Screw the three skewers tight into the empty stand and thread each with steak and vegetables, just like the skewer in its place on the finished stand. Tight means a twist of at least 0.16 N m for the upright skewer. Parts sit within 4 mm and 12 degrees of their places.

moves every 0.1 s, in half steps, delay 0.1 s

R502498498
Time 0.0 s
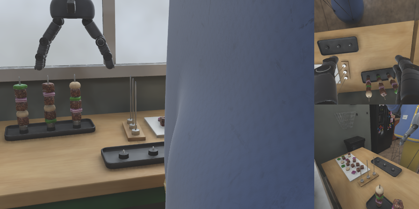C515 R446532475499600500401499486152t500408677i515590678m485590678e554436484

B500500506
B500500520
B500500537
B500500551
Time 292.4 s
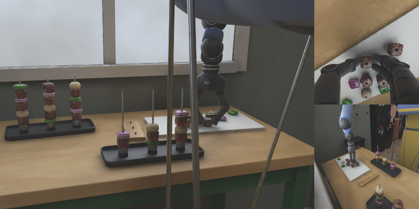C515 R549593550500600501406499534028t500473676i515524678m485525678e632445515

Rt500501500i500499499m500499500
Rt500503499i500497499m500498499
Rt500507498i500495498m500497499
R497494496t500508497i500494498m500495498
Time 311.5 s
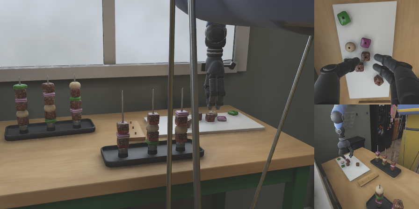C515 R554582565500600499515499401036t500470677i515529678m485529678e627428519

R499504496
hold
hold
hold
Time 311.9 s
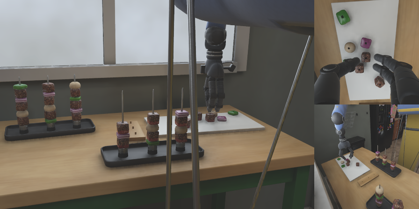C515 R554583565500600499515499401036t500470677i515529678m485529678e627429519

hold
hold
R498496498
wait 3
R498508498500494500500
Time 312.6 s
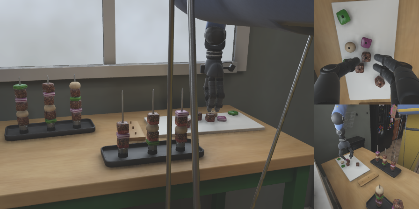C515 R554583565500600499515499401036t500470677i515529678m485529678e627429519

R496520501500490500500
R496530501
R496530501
R500524498
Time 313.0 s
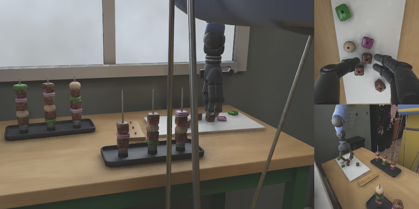C515 R553590565500600499519499402036t500470677i515529678m485529678e623433519

R500514498
R499508496
R499504496t500505500i500496500m500496500
R500502498i500495500m500495500
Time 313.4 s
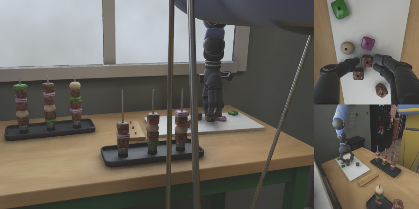C515 R553593565500600499519499402035t500471677i515529678m485528678e623435519

Rt500505500m500495500
Rt500505500i500495500m500495500
R500498498t500502500i500499500m500499500
Rt500505498i500497499m500497499
Rt500507497i500495498m500495498
Rt500508497i500494498m500494498
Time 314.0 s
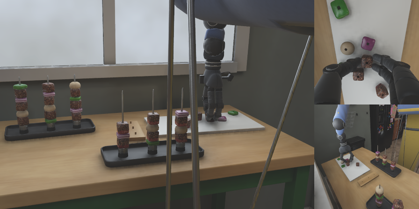C515 R553593566500600499519499402026t500476677i515525678m485525678e623435519

R499494496t500508497i500494498m500493498
R499490496
R497476496
R497458493
R493438475500510500500e518466501
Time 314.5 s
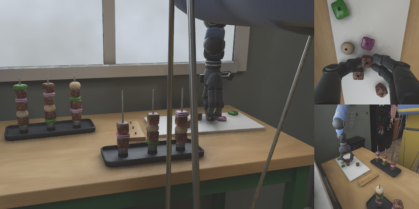C515 R553590565499600499519499402026t500476676i515525678m485524678e625432519

R491426453500524500500e532460498
R482424428500538500500
R477426409498550498500
R473426401498554498500
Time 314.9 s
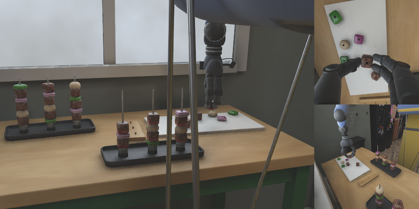C515 R550575553499600500497500400026t500476676i515525678m485524678e634424518

R473428399498554500500
R473428401498554500500e518484497
R473426401498556498500e512482498
R471428402498556498500e502482500
